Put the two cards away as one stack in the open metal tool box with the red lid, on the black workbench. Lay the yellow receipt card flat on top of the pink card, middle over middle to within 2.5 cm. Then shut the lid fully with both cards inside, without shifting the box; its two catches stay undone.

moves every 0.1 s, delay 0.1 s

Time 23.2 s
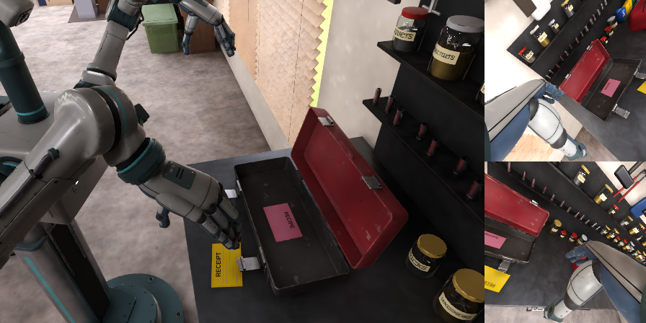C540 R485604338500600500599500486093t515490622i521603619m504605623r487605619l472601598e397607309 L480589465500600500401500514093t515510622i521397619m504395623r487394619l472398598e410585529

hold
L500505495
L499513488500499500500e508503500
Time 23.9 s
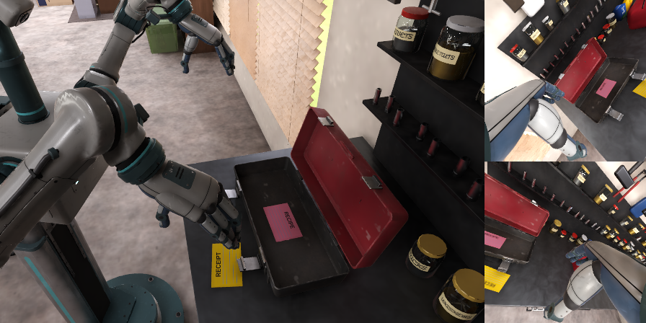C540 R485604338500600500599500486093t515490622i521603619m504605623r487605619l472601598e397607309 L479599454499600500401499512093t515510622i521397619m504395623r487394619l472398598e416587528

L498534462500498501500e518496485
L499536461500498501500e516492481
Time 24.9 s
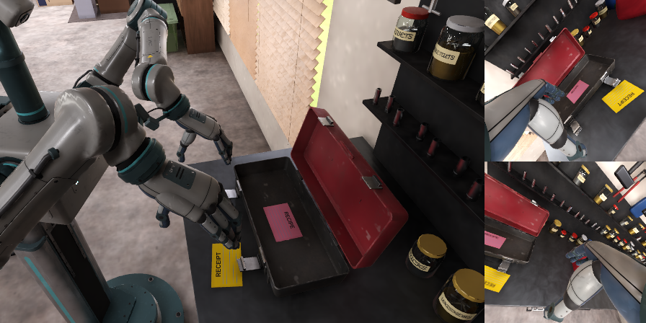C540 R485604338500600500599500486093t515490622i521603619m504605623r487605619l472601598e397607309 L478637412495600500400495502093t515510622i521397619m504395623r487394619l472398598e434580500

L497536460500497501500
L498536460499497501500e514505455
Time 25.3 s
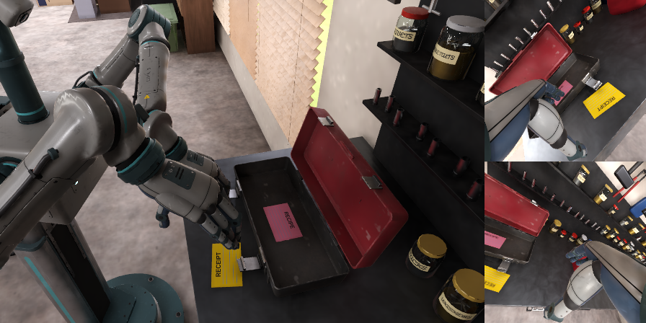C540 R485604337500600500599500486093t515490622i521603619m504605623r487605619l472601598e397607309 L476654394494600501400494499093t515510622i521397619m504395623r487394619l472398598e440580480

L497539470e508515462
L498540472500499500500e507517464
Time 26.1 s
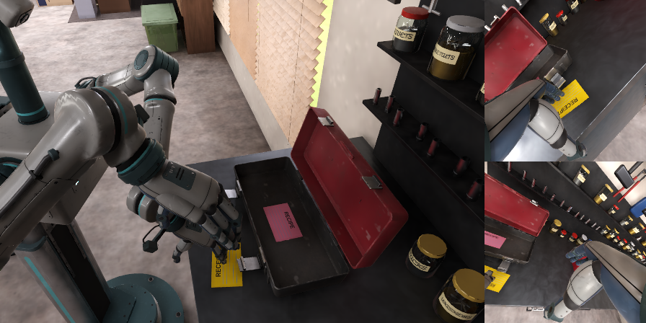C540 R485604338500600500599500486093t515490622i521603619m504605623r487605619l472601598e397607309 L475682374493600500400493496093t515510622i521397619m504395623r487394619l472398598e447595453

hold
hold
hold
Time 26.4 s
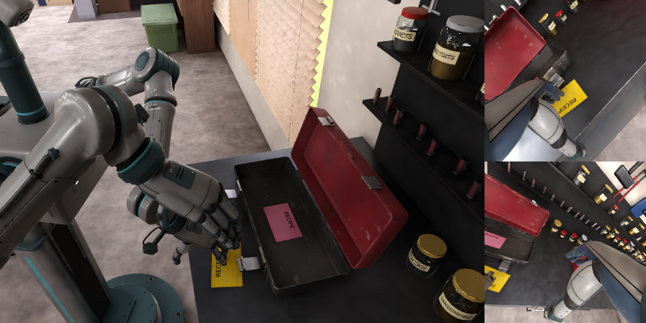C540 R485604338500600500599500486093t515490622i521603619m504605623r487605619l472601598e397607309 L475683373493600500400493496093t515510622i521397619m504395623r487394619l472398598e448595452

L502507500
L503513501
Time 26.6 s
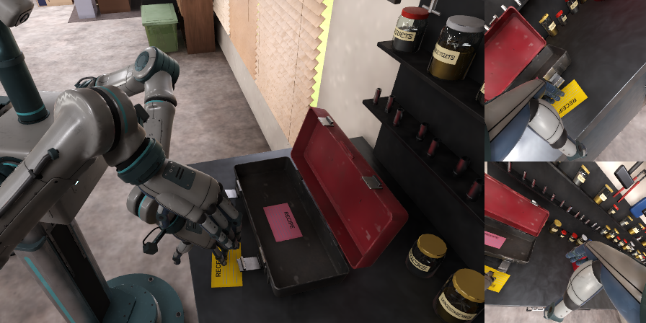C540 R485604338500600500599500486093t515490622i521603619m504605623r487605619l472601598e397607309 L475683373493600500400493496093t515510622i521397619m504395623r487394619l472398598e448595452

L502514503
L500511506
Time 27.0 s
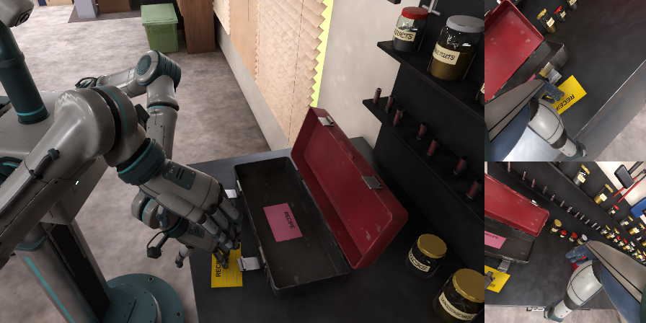C540 R485604338500600500599500486093t515490622i521603619m504605623r487605619l472601598e397607309 L475688375493600499400493496093t515510622i521397619m504394623r487394619l472398598e448597451

L484503524e500491515
L485501523t500499500i500501500r500501500l500501500e499490515
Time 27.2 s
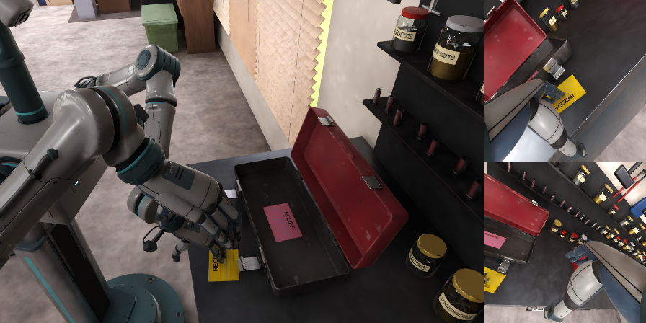C540 R485604338500600500599500486093t515490622i521603619m504605623r487605619l472601598e397607309 L472688380494600499400494496093t515510622i521397619m505393622r487394619l472398598e448595454

L495491517501499500500t500494501i500503501m499504501e498490515
L507482510501500499500t500487502i500506502m500506501r500505500l500503502
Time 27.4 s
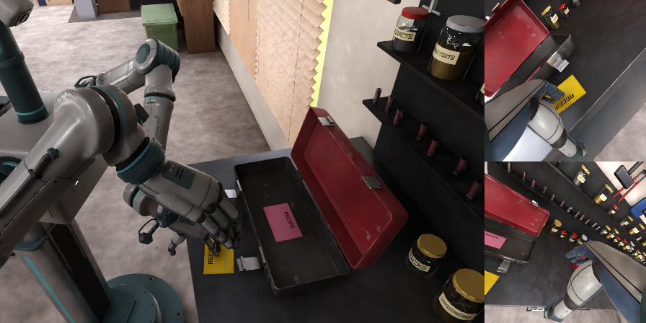C540 R485604338500600500599500486093t515490622i521603619m504605623r487605619l472601598e397607309 L469688385494600500400494496093t515509622i521397619m504394623r487395619l472399599e448592458

L523486505500500498500t501475502i500511503m500508501
L534496502500500496500t501474500i500512503m500509501r500505500l500503502
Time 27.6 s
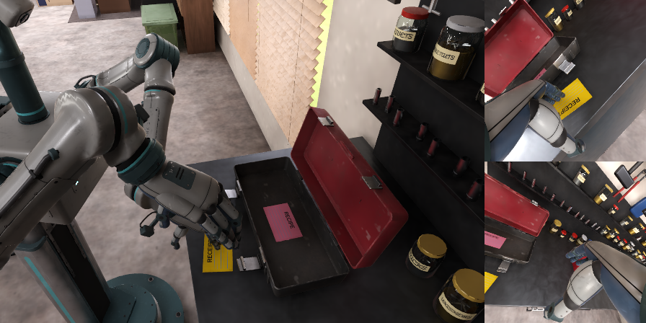C540 R485604338500600500599500486093t515490622i521603619m504605623r487605619l472601598e397607309 L472684386496600500400496496086t515501624i521401621m504398623r488398620l472400599e447590461

L531501501500500496500t500507498i499500500m500500499e507509503
L521501499i500495499m500500499
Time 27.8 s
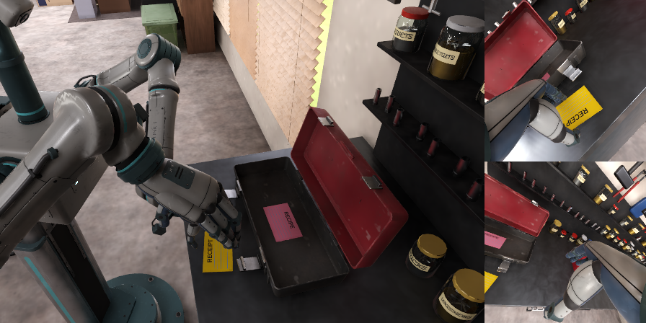C540 R485604338500600500599500486093t515490622i521603619m504605623r487605619l472601598e397607309 L480684387499600500400499496063t516484624i521409622m504403624r488401620l472402601e448591462

L510501499500500499500
L503500500
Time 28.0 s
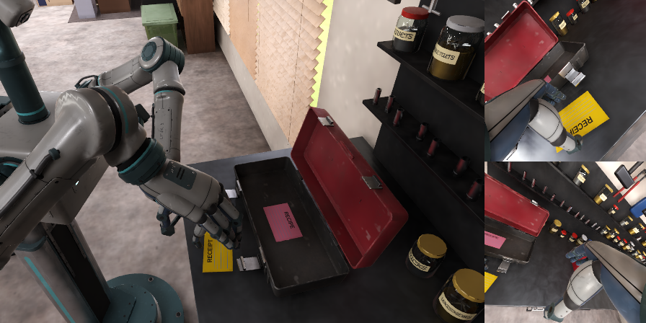C540 R485604338500600500599500486093t515490622i521603619m504605623r487605619l472601598e397607309 L484684386500600500400500496082t515499623i521404621m504401623r488402620l472403601e450593462

hold
hold
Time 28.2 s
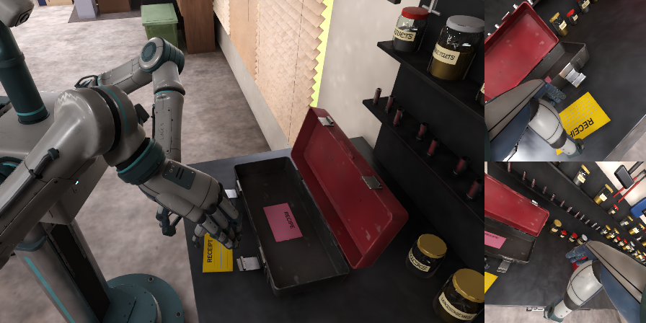C540 R485604338500600500599500486093t515490622i521603619m504605623r487605619l472601598e397607309 L484684387500600500400500496085t515503622i521403621m504402623r488402620l472403601e450593462

L500508500
L500514500
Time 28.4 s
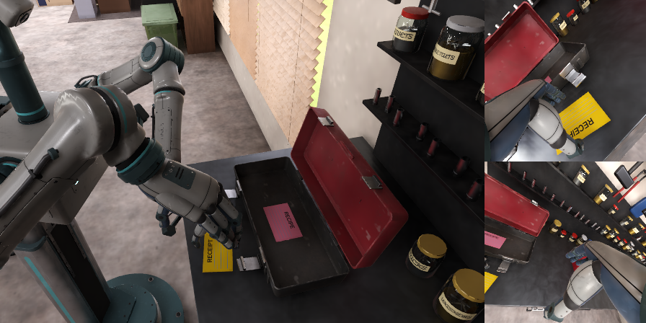C540 R485604338500600500599500486093t515490622i521603619m504605623r487605619l472601598e397607309 L485684387500600500400500496085t515503622i521403621m504402623r488402620l472403601e450593462

L499513500
L499509500
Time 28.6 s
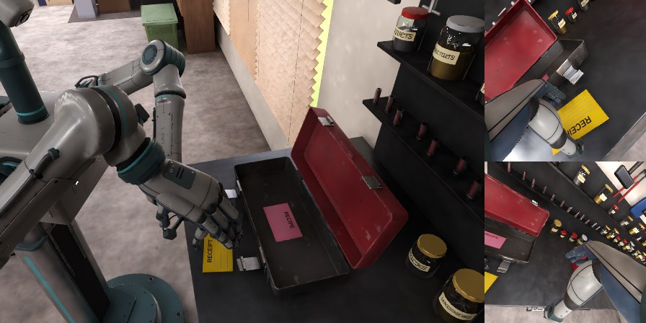C540 R485604338500600500599500486093t515490622i521603619m504605623r487605619l472601598e397607309 L484688387500600500400500496085t515503622i521403621m504402623r488402620l472403601e450594461

L499505501
hold
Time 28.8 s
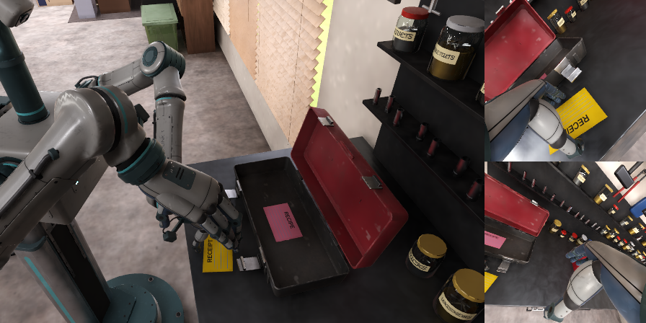C540 R485604338500600500599500486093t515490622i521603619m504605623r487605619l472601598e397607309 L484689387500600500400500496085t515503622i521403621m504402623r488402620l472403601e450595460

L500500500
hold
Lt500495500i500505501m500505500r500504500l500504502
hold
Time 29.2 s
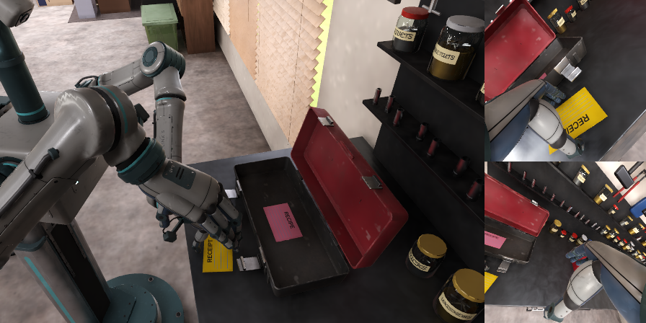C540 R485604338500600500599500486093t515490622i521603619m504605623r487605619l472601598e397607309 L484689387500600500400500496085t515503622i521403621m504402623r488402620l472403601e450595460

Lt500495500m500505500r500504500l500504502
Lt500496500i500507501m500505500r500504500l500504502
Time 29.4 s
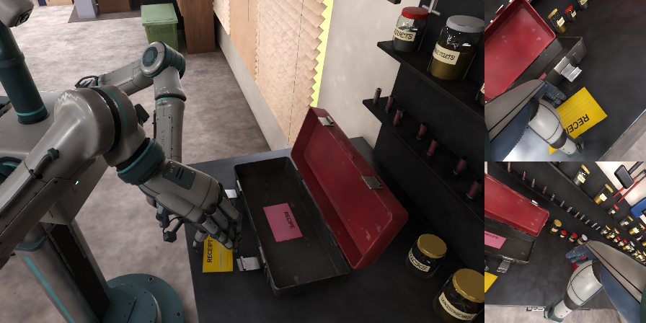C540 R485604338500600500599500486093t515490622i521603619m504605623r487605619l472601598e397607309 L484689387500600500400500496078t515499622i521407622m504406623r488405620l472406602e450595460

Lt500496500i500511501m500505500r500504500l500504502
Lm500505500r500504500l500504502
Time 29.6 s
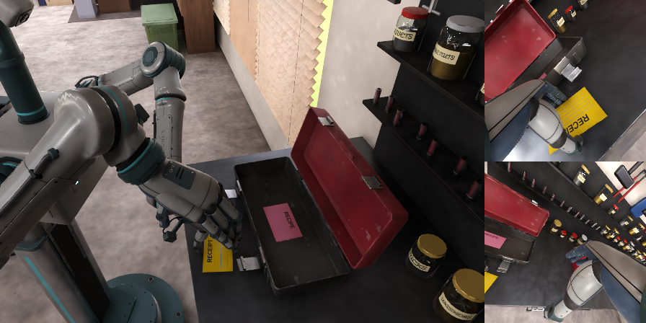C540 R485604338500600500599500486093t515490622i521603619m504605623r487605619l472601598e397607309 L484689387500600500400500496074t515497622i521409622m504408623r488407620l472408603e450595460

Lt500497500i500506500m500505500r500504500l500504501
Lt500497500i500505500m500505500r500504500l500504501
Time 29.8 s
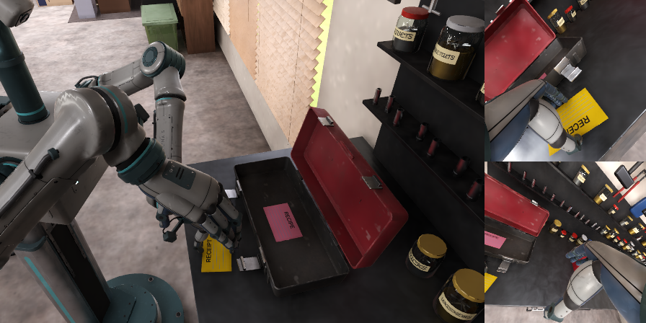C540 R485604338500600500599500486093t515490622i521603619m504605623r487605619l472601598e397607309 L484689387500600500400500496066t515495622i521416623m504412623r488409620l472411604e450595460

L500501500t500496500i500505500m500505500r500504500
L500502500t500496500i500506500m500505500r500504500l500499500
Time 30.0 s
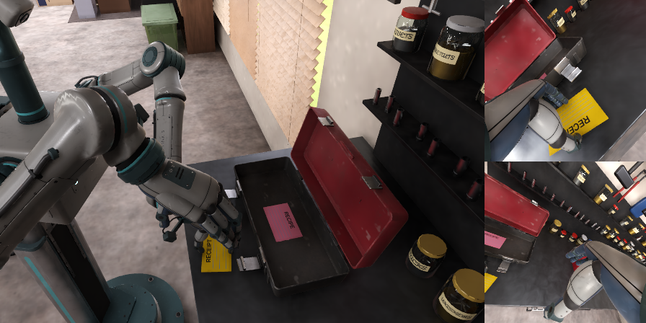C540 R485604338500600500599500486093t515490622i521603619m504605623r487605619l472601598e397607309 L484689387500600500400500496062t515494622i521419623m504415623r488412620l472414605e450595460

Lt500496500i500505500m500505500r500504500l500499500
Lt500495500i500501500m500505500r500504500l500501500
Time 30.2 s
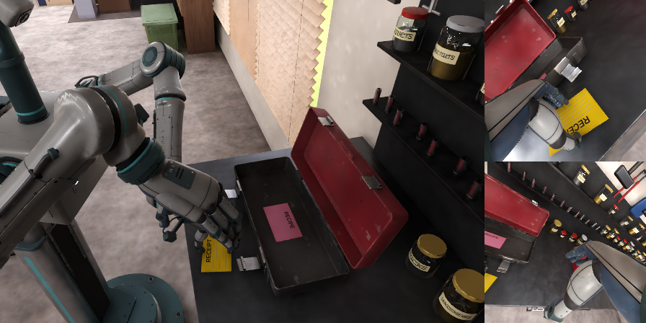C540 R485604338500600500599500486093t515490622i521603619m504605623r487605619l472601598e397607309 L484689387500600500400500496058t515492622i521421623m504417623r488414620l472414605e450595460

L500502500t500499500i500499500m500505500r500505500l500503501
Lt500496500i500502500m500501500r500509500l500510502
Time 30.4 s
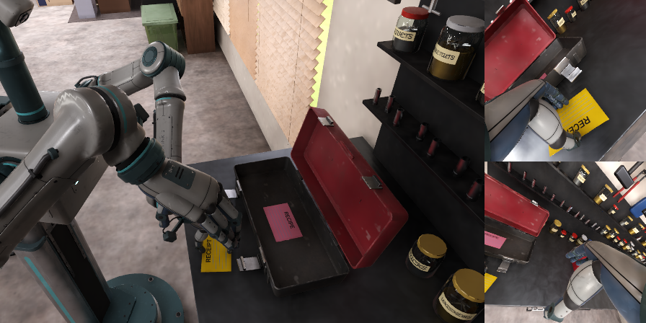C540 R485604338500600500599500486093t515490622i521603619m504605623r487605619l472601598e397607309 L484689387500600500400500496056t515491622i521421623m504419623r488417620l472414605e450595460

L500501500t500492499i500504500m500502500
hold
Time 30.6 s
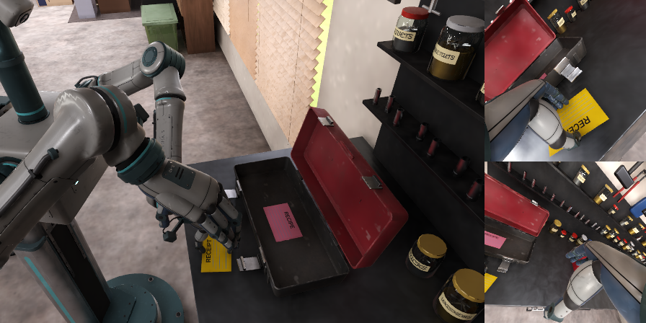C540 R485604338500600500599500486093t515490622i521603619m504605623r487605619l472601598e397607309 L484689387500600500400500496055t516491622i521421623m504420623r488421620l472418606e450595460

Lt500492499
L500502500
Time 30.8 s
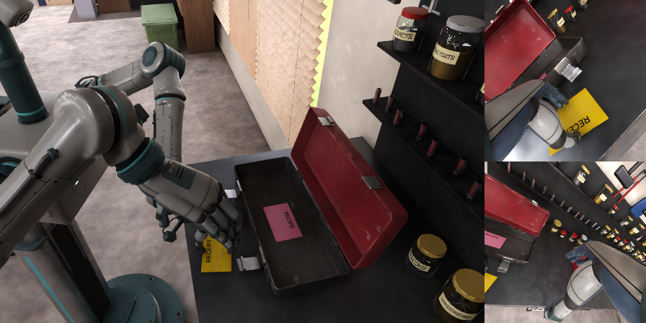C540 R485604338500600500599500486093t515490622i521603619m504605623r487605619l472601598e397607309 L484689387500600500400500496055t516489623i521420623m504419623r488425620l472423607e450595460

hold
hold
L501494500
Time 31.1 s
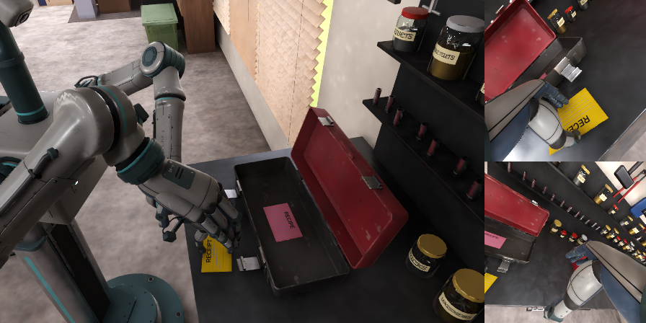C540 R485604338500600500599500486093t515490622i521603619m504605623r487605619l472601598e397607309 L484689387500600500400500496055t516489623i521420623m504418623r488426620l472424607e450595460

L502485500
L500475498500499499500
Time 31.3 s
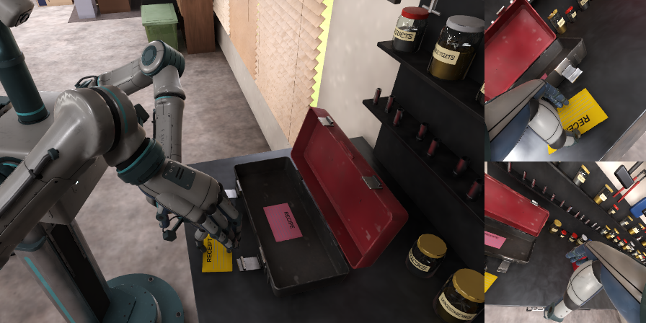C540 R485604338500600500599500486093t515490622i521603619m504605623r487605619l472601598e397607309 L484687387500600500400500496052t516487622i521424623m504417624r488426620l472424607e450595460

L497468497500497500500e492487504
L496462496500493500500e490485502
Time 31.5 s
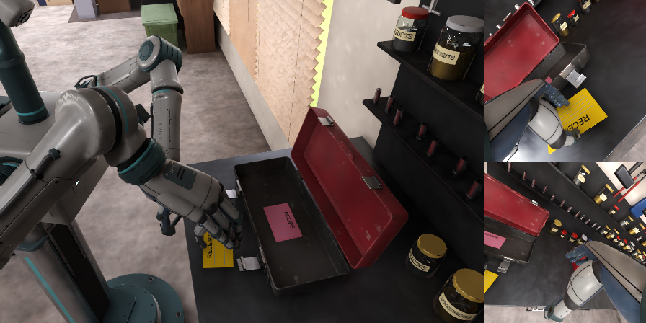C540 R485604338500600500599500486093t515490622i521603619m504605623r487605619l472601598e397607309 L484681386501600500400501495051t516487622i521425623m504416624r488426620l472424607e448592461

L500461498500490500500e488484499
L515469508500491500500e494490506
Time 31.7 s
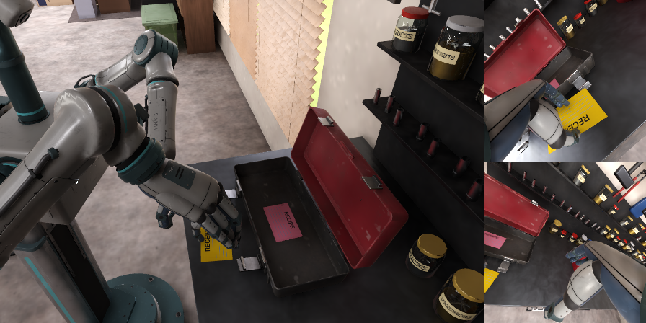C540 R485604338500600500599500486093t515490622i521603619m504605623r487605619l472601598e397607309 L483673385501600499401501488051t516487622i521425623m504416624r488426620l472424607e446589462

L532481519500494500500e503499515
L543492525500496500500e509506519
